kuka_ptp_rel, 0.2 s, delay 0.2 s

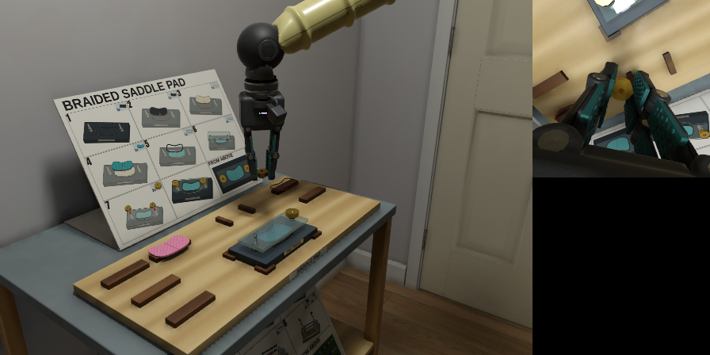R joints 126 63 37 115 96 66 -79, 640 -408 122, 1 -1 -100, 85 52 0, 21. Torso joints 654. Camera 262 397 460, 39 -84 -37, -91 -41 0

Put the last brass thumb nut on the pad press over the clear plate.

PTP_REL {A1 -1.01, A2 -2.81, A3 1.38, A4 3.30, A5 -0.82, A6 -1.23, A7 -16.06}
GRIP(0.0)
